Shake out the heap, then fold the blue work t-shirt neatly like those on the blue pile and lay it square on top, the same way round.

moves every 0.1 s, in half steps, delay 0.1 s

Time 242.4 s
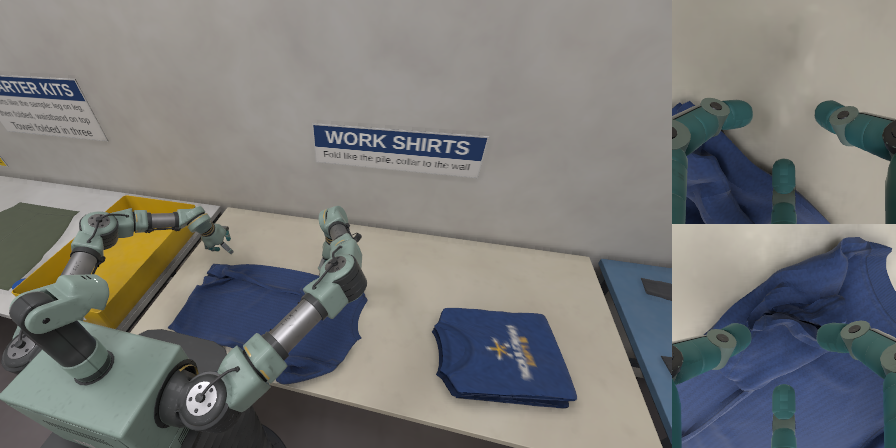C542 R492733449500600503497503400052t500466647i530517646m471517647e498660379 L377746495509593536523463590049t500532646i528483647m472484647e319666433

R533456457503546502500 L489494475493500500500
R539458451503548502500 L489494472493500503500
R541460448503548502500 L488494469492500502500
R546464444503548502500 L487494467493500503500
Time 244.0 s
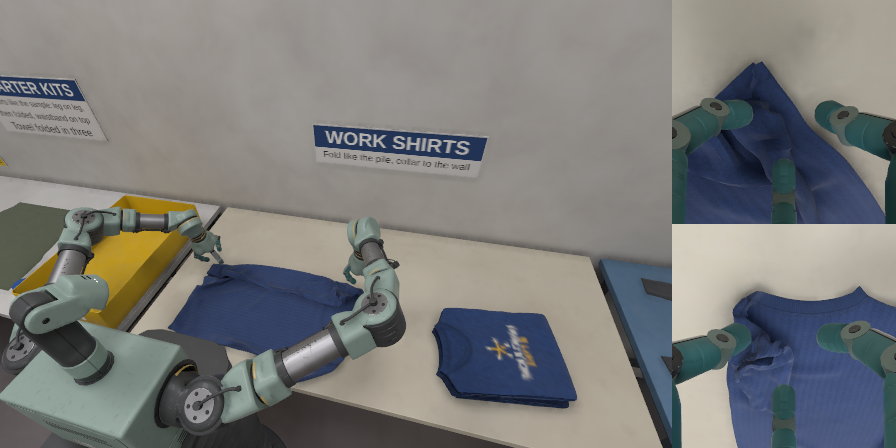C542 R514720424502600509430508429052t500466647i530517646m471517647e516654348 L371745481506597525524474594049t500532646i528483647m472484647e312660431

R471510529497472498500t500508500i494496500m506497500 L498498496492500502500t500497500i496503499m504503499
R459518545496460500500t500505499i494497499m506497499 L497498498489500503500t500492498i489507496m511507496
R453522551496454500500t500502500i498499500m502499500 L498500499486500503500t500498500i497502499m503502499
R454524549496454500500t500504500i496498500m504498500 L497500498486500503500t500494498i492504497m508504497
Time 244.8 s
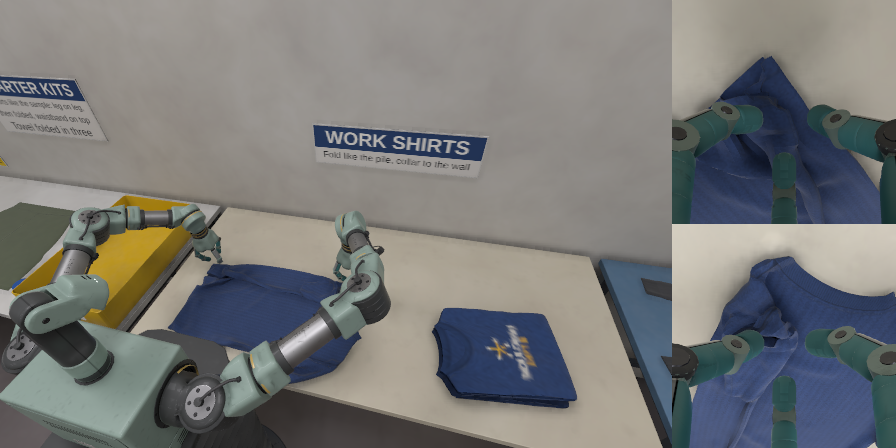C542 R504726436501600505462505407033t500476646i522512646m479513646e510656362 L371745480503599514524486596037t500527646i523487646m477487646e315661432

R456532541496452500500t500504499i495497498m505497498 L497500498486500503500
R456534539496454500500t500498501i502501501m497502501 L499500497486500503500
R457534537497454498500t500498501i502501501 L499500497486500503500
R459534534497454498500m497502502 L499500497486500503500
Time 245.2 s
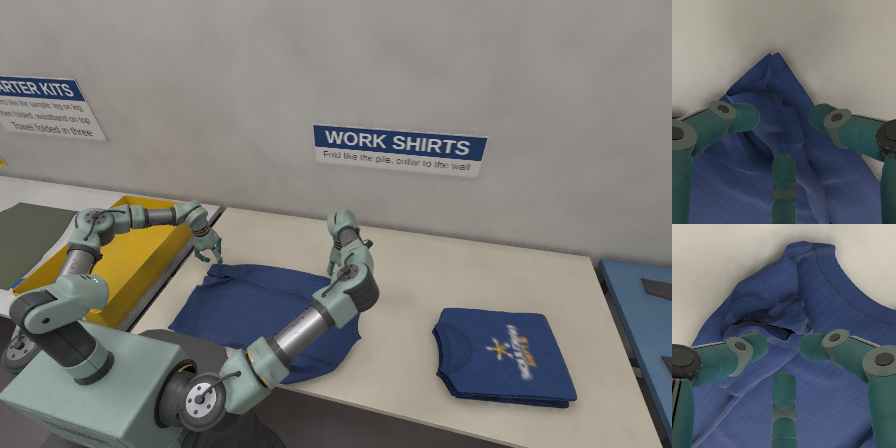C542 R497732442500600502487502401027t500478646i518511645m482511645e505658370 L371745480501600507524493597040t500528646i524486646m476486646e318662432

R457536532497454498500 L498502496486500503500
R458538531497454501500 L498504496482500503500
R459540529500454500500 L498506499478500505500
R460542527500452500500 L498508499473500507500
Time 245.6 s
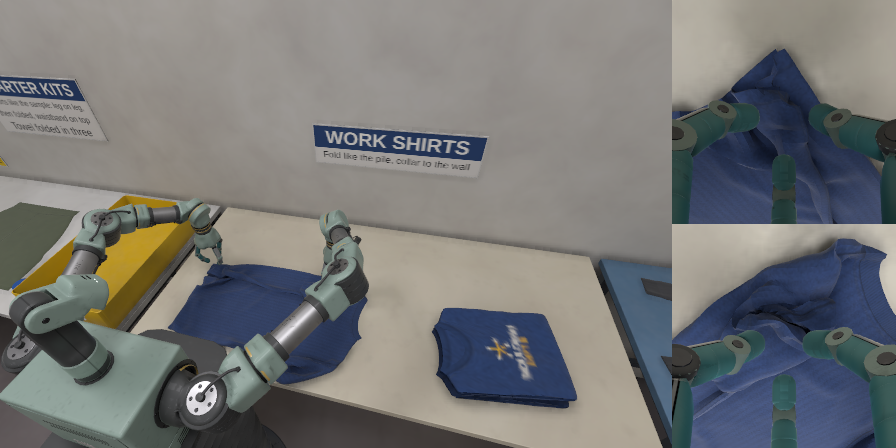C542 R491738448500600500512500401031t500476647i520512646m479512647e499662378 L371746479500600498524502597040t500528646i524486646m476486646e322664433

R461544526500452500500 L500510500473500507500
R462544524500452500500 L498512499472500509500
R464544520500456500500 L499514497473500507500
R473532514502468501500
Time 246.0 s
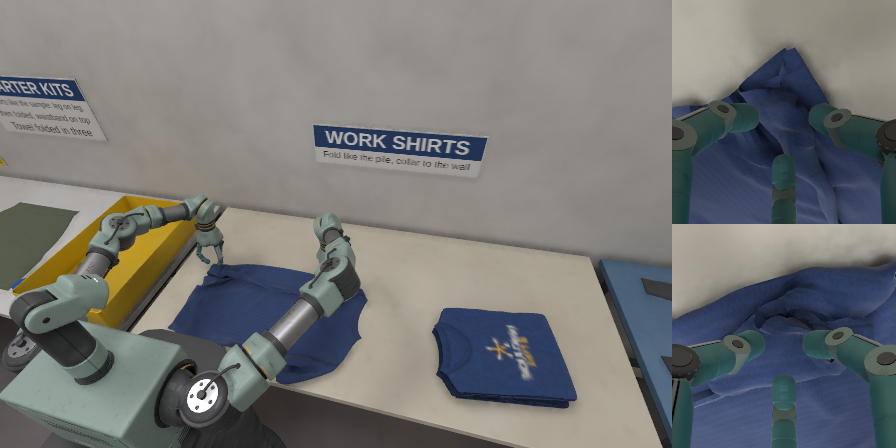C542 R485745452500600499537499407031t500476647i520512646m479512647e495666383 L370748479496598483524517596040t500528646i524486646m476486646e331669434

R482518506 L500504496489500503500
hold
hold
hold
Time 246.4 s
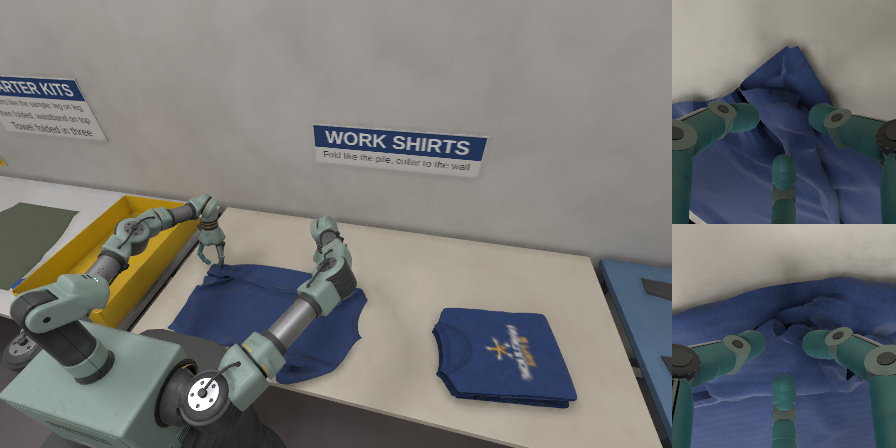C542 R483748454500600500546500411031t500476647i520512646m479512647e492669386 L371749479494597477524524594040t500528646i524486646m476486646e339673433

hold
R503508502 L500508493
R506516506 L501518491
R506526506 L502528492
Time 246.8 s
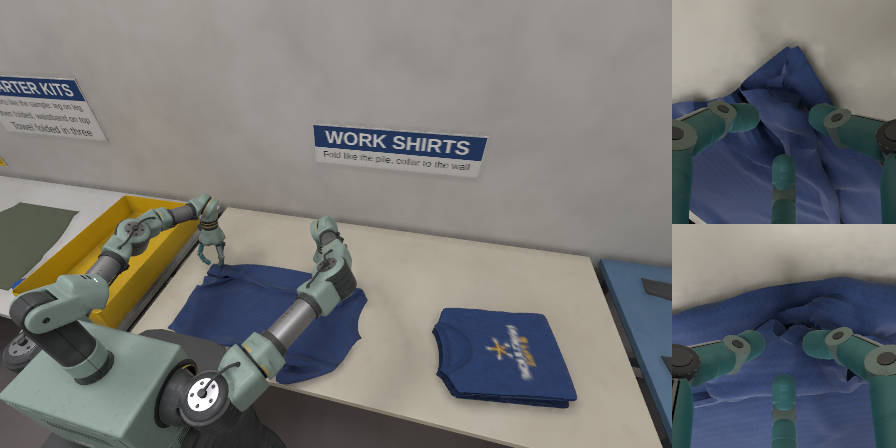C542 R483749454500600500546500411031t500476647i520512646m479512647e492669386 L371750479494597477524524594040t500528646i524486646m476486646e340674433

R505528503 L501530491
R502530501 L500530493
R499530497 L499524495
R498522496 L499518495
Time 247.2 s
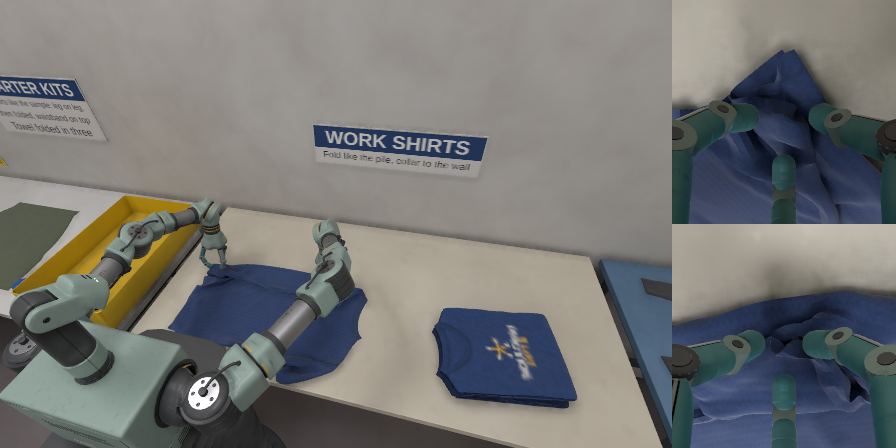C542 R484754455499600500546500411031t500476647i520512646m479512647e491673387 L371755479494597477524524594040t500528646i524486646m476486646e340677433

hold
hold
hold
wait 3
L495496492
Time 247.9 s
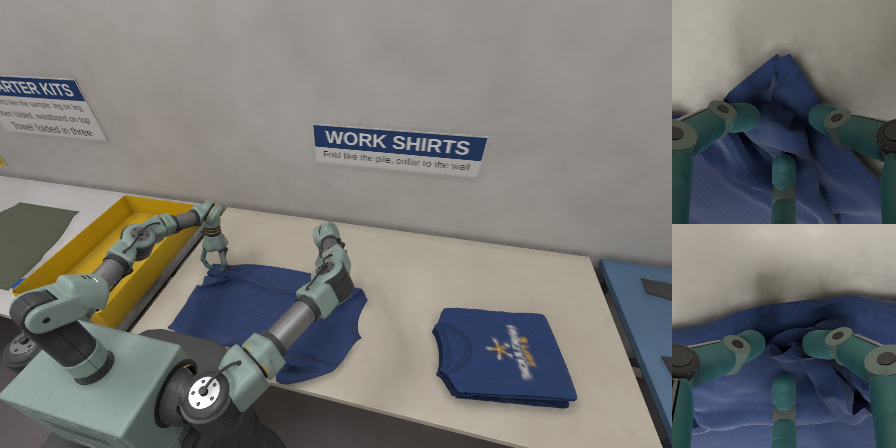C542 R484756455500600500546500411031t500476647i520512646m479512647e491675387 L372757479494597477524524594040t500528646i524486646m476486646e341679433

hold
hold
L495496492
hold
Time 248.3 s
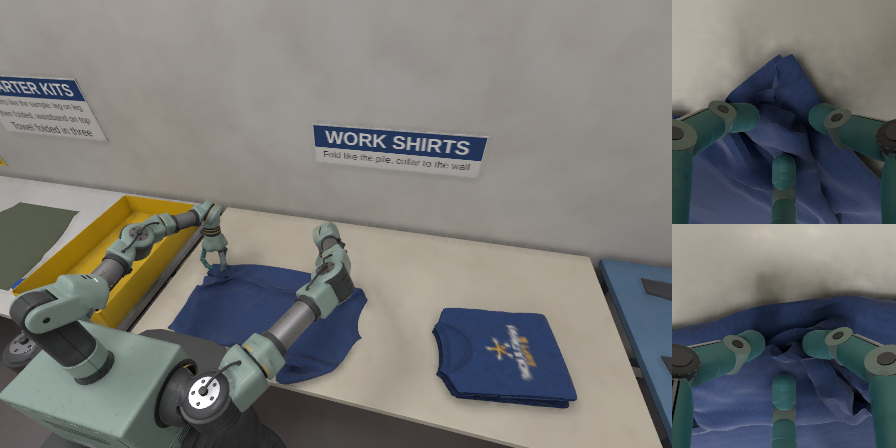C542 R484756455500600500546500411031t500476647i520512646m479512647e491675387 L371757479494597477524524594040t500528646i524486646m476486646e341679433

hold
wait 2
Rt500505500i496498501m505497500 Lt500495500i496502500m504502500
hold
Rt500505500i496498500m505497500 Li496502500m504502500
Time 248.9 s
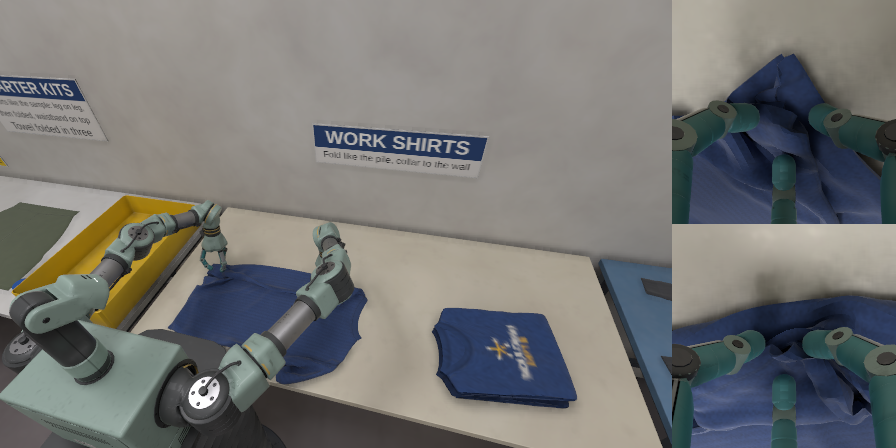C542 R484756455500600500546500411030t500477647i520512647m480512647e491675387 L371757478494597477524524594039t500527646i524486646m476486646e340678433

Rt500505500i495497500m505497500 Lt500495500i496502500m504502500
Rt500505500i495497500m505497500 Li496502500m504502500
Rt500505500i495497500m505497500 Lt500495500i496502500m504502500
Rt500505500i494497499m506497499 Lt500495500i496503500m504503500
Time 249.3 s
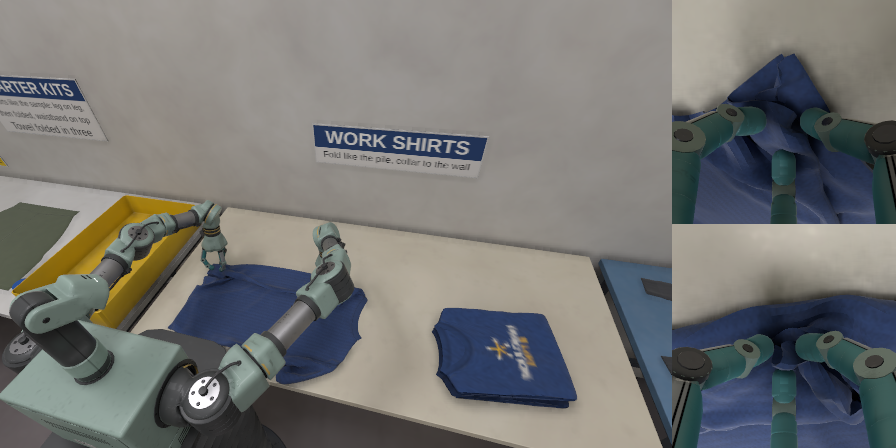C542 R484756455500600500546500411017t500484647i515509647m486508647e491675387 L371757478494597477524524594027t500521646i519489647m481489647e340678433

Rt500505500i494497499m506497499 Lt500495500i496503500m504503500
Rt500505500i495497500m505497500 Lt500495500i496503500m504503500
Rt500505500i495497500m505497500 Lt500495500i496502500m504502500
Rt500506500i495497500m505497500 Lt500495500i495502500m505502500
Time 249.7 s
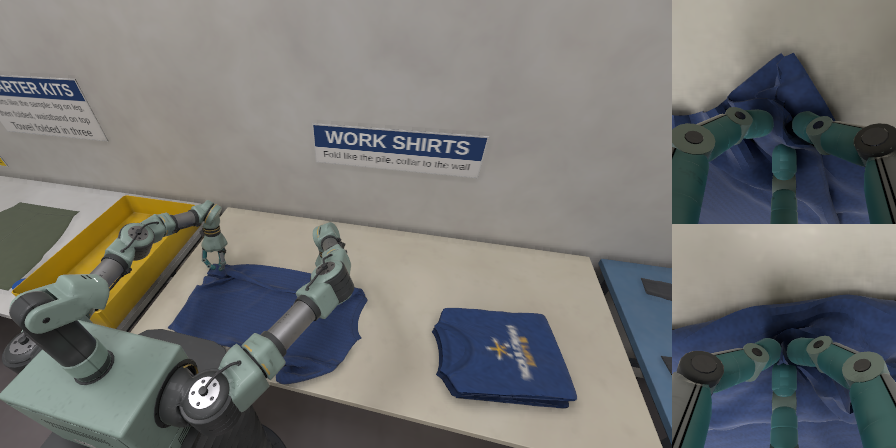C542 R484756455500600500546500411005t500490647i509506647m491505647e491675387 L371757478494597477524524594016t500515646i515492647m485492647e340678433

Rt500507499i494496499m507496499 Lt500495500i495502500m505502500
Rt500508498i493496498m508495498 Lt500495500i495503500m505503500
Rt500507497i493495496m508495496 Lt500495500i495503500m505503500
Rt500514493i484490490m516490490 Lt500494499i495504499m505504499
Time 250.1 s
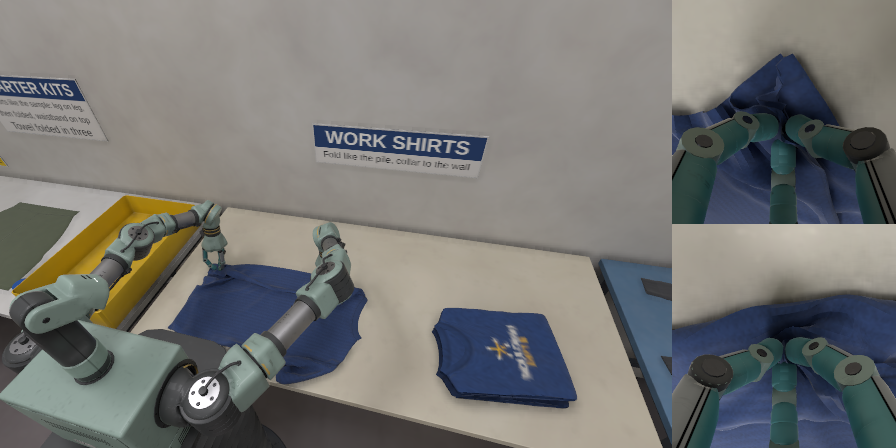C542 R484756455500600500546500411003t500491649i508505649m492505650e491675387 L371757478494597477524524594007t500510647i510493647m490494647e340678433

Rt500520489i476486484m524486483 Lt500493499i494505499m506504499
Rt500522487i474485481m526485480 Lt500498499i493505499m507505499
Li493506498m503503498
Lt500492497i493506496m507505496
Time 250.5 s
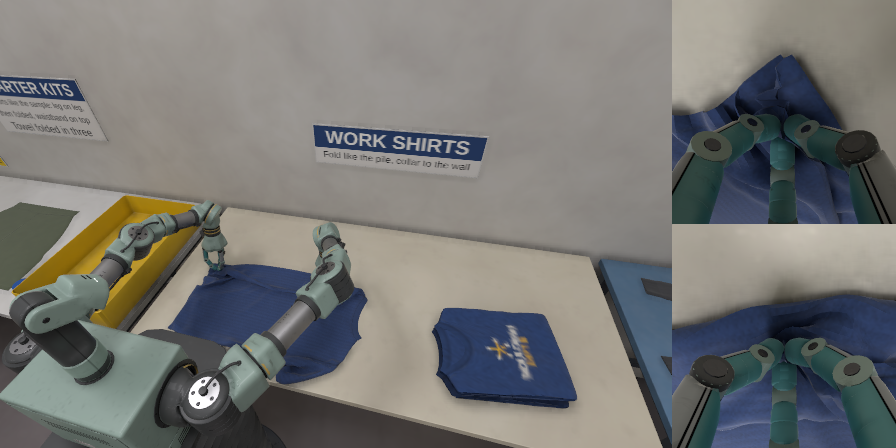C542 R484756455500600500546500411001t500492649i508505649m493504649e491675387 L371757478494597477524524594004t500509649i508494649m492494649e340678433

Lt500485493i485509490m515509490
Lt500479489i478513483m523513484
Lt500478487i476515481m525515482
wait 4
R498486499 L496488495503500499500
R497474501501502498500 L496478495505500499500
R497464501 L495468497507500497500
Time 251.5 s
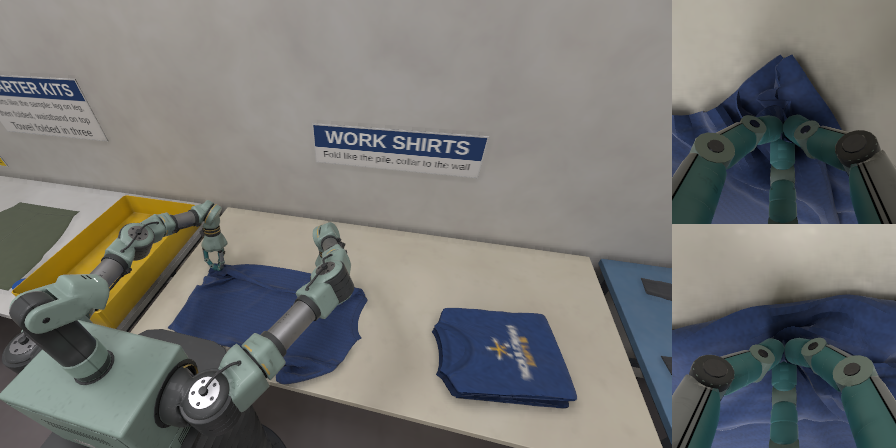C542 R484756455500600500546500411001t500492649i508505649m493504649e491675387 L371756478494597477524524594002t500508648i507494649m492494649e340678433

R497460501500504500500 L495466497508500498500
R498460499500504500500 L495464497509500496500
R498462499500504500500 L496466495508500498500
R498472499 L495474497
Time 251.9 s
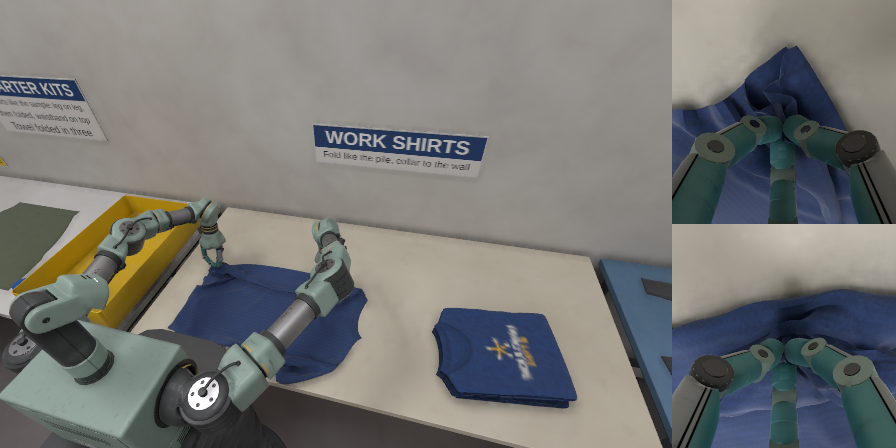C542 R484751455500600500545500411001t500492649i508505649m493504649e491671387 L371752479495598481524520595002t500508648i507494649m492494649e335673434

R498480499
hold
hold
hold
